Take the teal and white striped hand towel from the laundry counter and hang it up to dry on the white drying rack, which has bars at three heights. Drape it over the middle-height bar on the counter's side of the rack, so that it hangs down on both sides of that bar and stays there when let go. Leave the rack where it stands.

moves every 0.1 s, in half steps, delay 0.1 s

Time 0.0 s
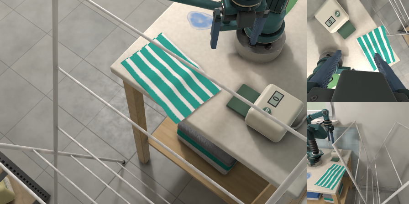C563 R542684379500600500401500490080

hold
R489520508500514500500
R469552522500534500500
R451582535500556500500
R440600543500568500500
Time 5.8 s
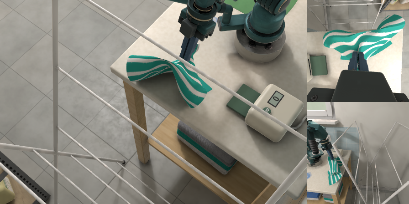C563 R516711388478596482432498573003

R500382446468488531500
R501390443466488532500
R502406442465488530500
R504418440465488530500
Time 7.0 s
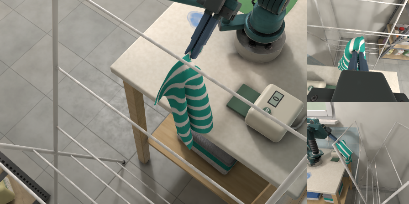C563 R517679368454567442422500563003

hold
hold
hold
hold
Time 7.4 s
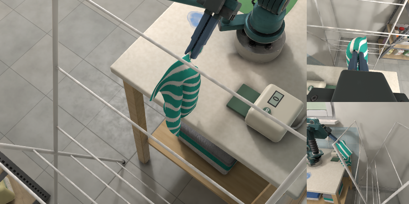C563 R517679368454567442422500563003

hold
hold
hold
hold
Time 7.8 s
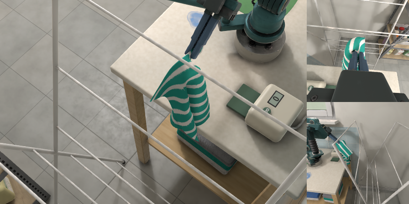C563 R517679368454567442422500563003

hold
hold
hold
hold
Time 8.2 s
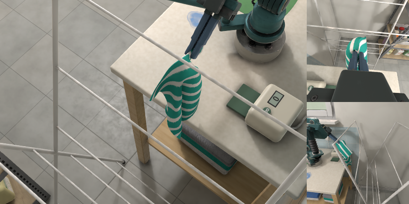C563 R517679368454567442422500563003

hold
hold
hold
hold
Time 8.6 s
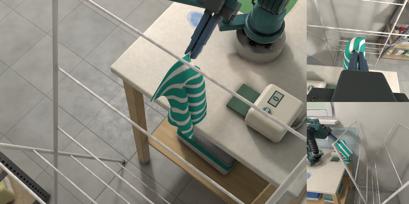C563 R517679368454567442422500563003

hold
hold
hold
hold
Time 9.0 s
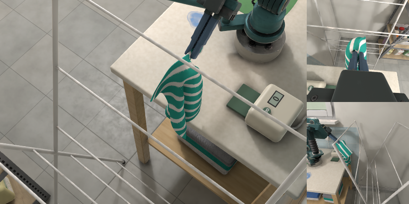C563 R517679368454567442422500563003

hold
hold
hold
hold
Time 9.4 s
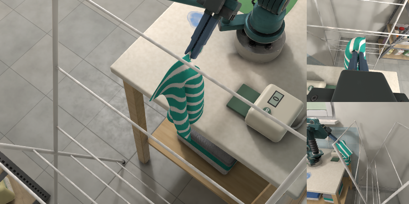C563 R517679368454567442422500563003

hold
hold
hold
hold
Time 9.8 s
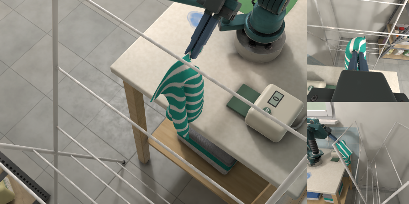C563 R517679368454567442422500563003

hold
hold
hold
hold
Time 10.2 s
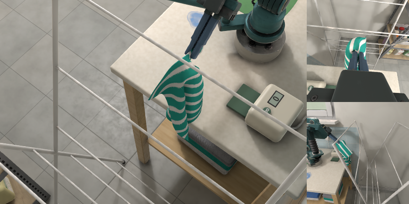C563 R517679368454567442422500563003

hold
hold
hold
hold
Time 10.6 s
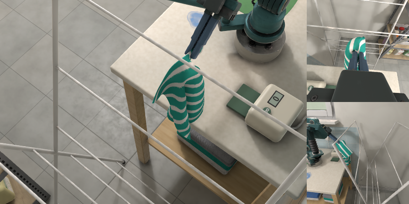C563 R517679368454567442422500563003

hold
hold
R482496478489500508500
R463490455478500518500
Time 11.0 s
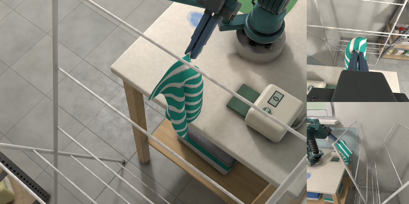C563 R517679368453567442422500563003

R446486435470500524500
R440480427466500527500
R438478424464500529500
R437478423462500530500
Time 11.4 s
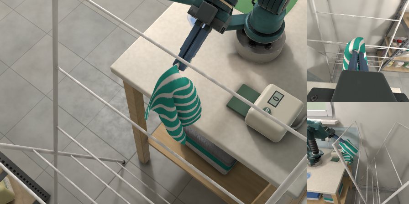C563 R508677358446551433422500563003

R437478423463502531500
R438478424462500533500
R440476427462500533500
R443474428461498531500
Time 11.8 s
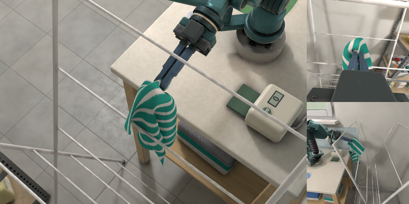C563 R498673345439526425423500563003

R445468431461500531500
R446462433462500530500
R450452438462500530500
R452444441462500530500
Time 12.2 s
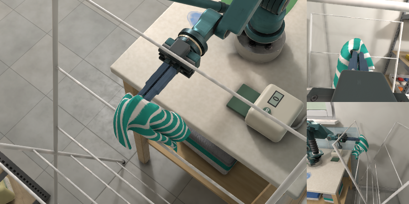C563 R489668334437500422422500563003

R456436446463500531500
R458434449463500531500
R460434452467500529500
R463438455467500526500
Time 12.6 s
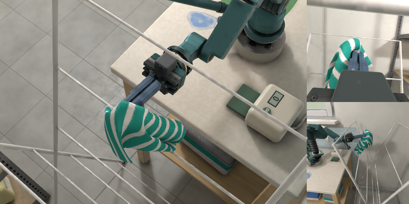C563 R481658325439474425422500563003

R466442460470500524500
R473450466475500520500
R482464476483500515500
R491480487490500507500
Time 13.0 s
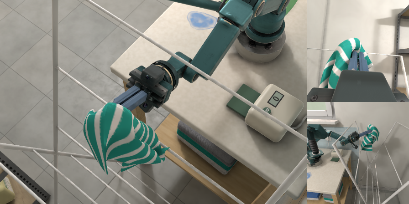C563 R476649318444455431422500563003

hold
R500498500
hold
hold
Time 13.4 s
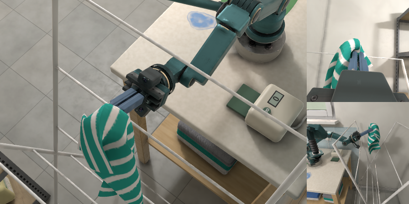C563 R475648317445452432422500563003

hold
hold
hold
hold
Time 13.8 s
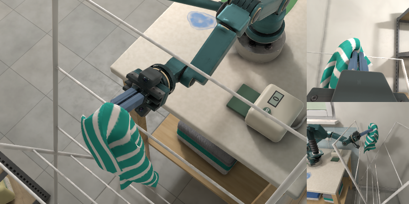C563 R475648317445452432422500563003

hold
hold
hold
hold
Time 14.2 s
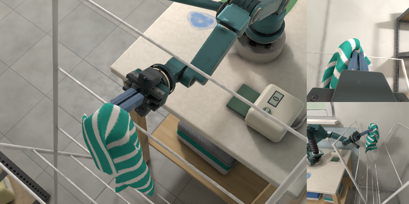C563 R475648317445452432422500563003

hold
hold
hold
hold
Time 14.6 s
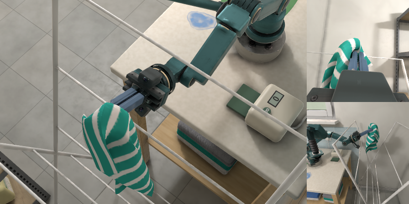C563 R475648317445452432422500563003

hold
hold
hold
hold
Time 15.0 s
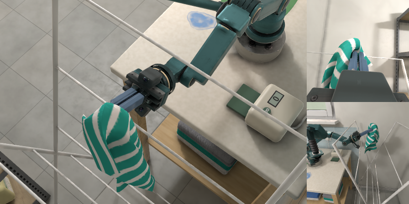C563 R475648317445452432422500563003

hold
hold
hold
hold
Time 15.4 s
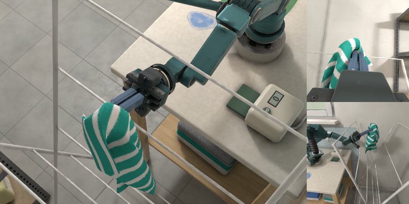C563 R475648317445452432422500563003

hold
hold
hold
hold
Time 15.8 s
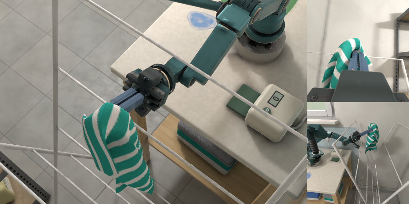C563 R475648317445452432422500563003

hold
hold
hold
hold
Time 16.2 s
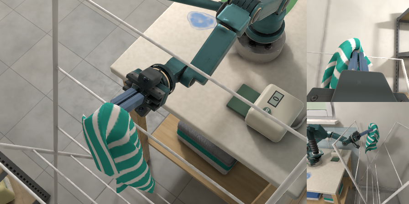C563 R475648317445452432422500563003

hold
hold
hold
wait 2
R500522500513500491500
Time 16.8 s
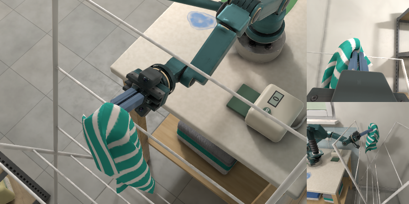C563 R475648317445452432422500563003

R501544502523500481500
R504562505534500473500
R505568506537500469500
R507570510539500469500
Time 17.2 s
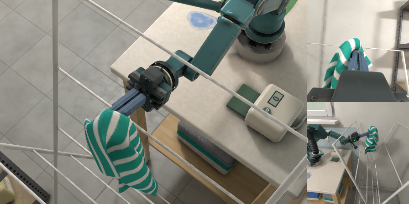C563 R476655318441466427422500563003

R512568513538500470500
R517566520538500470500
R523562528538500467500
R529560536538500467500
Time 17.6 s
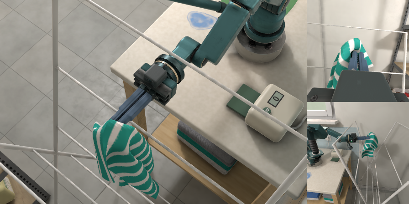C563 R477666320437493423422500563003

R537556545538500467500
R545556556538500470500
R553554563536500471500
R558552569531500475500
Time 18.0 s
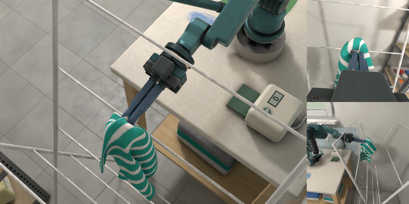C563 R484675328438521424423500563003

R560548573526500478500
R559548571523500481500
R555552566520500483500
R545560556517500485500
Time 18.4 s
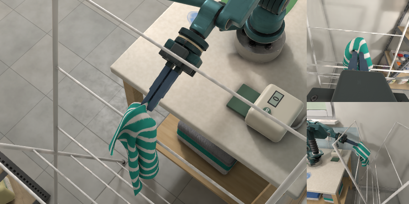C563 R493683339442540429422500563003

R538570546513500488500
R527576534513500491500
R520582525511500492500
R511582515510500493500
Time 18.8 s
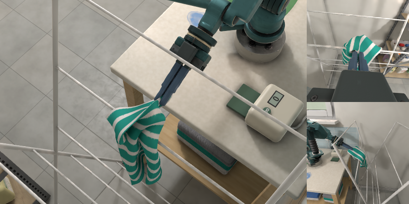C563 R499694347445549432423500563003

R506582508507500493500
R502580503505500494500
R500578500506500495500
R496574495505500496500
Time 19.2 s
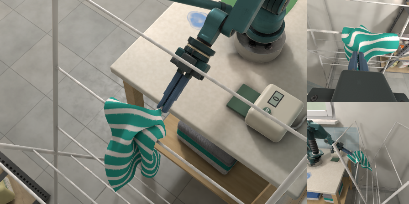C563 R500708348447553435423500563003

R493568490505500496500
R491564487
R489558485503498498500
R488554484
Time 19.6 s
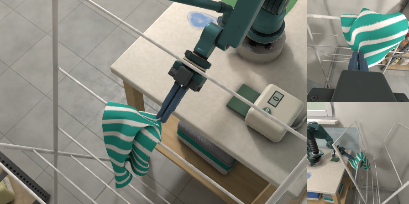C563 R499719347447556436423500563003

R488548487502500499500
R491534491502500499500
R496518495
hold
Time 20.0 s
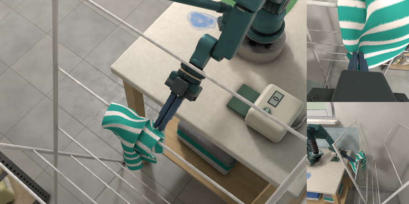C563 R497726345448557436422500563003

hold
hold
hold
hold
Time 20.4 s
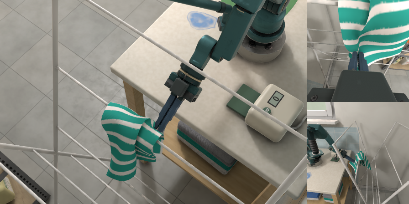C563 R497727344448557436422500563003

hold
hold
hold
hold
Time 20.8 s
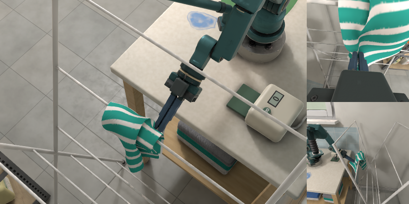C563 R497727344448557436422500563003

hold
hold
hold
hold
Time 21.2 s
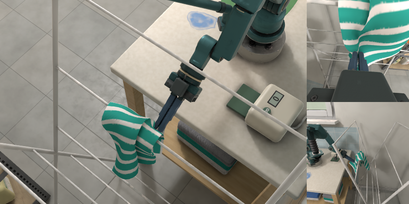C563 R497727344448557436422500563003

hold
hold
hold
hold
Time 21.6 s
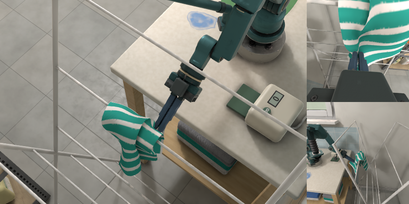C563 R497727344448557436422500563003

hold
hold
hold
hold
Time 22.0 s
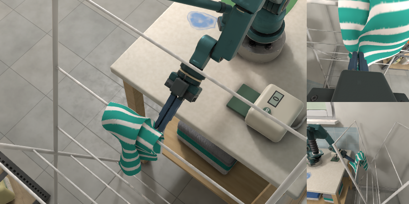C563 R497727344448557436422500563003

hold
hold
hold
hold
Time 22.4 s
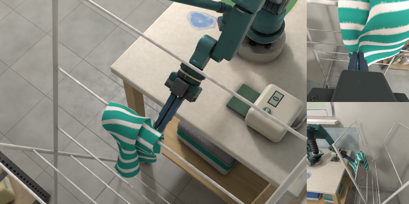C563 R497727344448557436422500563003

hold
hold
hold
hold
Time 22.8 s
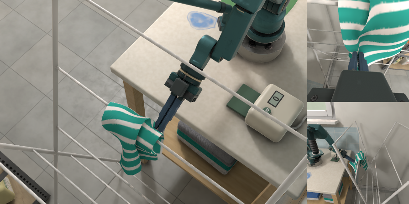C563 R497727344448557436422500563003

hold
hold
hold
hold
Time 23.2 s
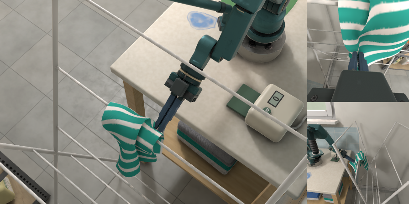C563 R497727344448557436422500563003

hold
hold
hold
hold
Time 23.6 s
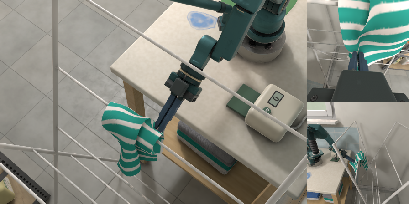C563 R497727344448557436422500563003

hold
hold
hold
hold
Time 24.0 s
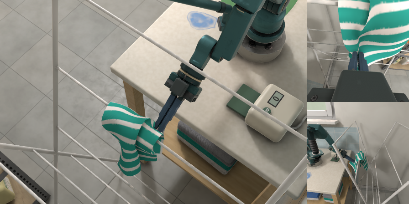C563 R497727344448557436422500563003

hold
R500510500
R500520500
R500528500
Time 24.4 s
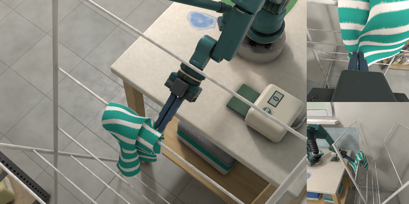C563 R497727344448557436422500563003

R500528500500500500540
R500520500500500500540
R500510500500500500529
hold
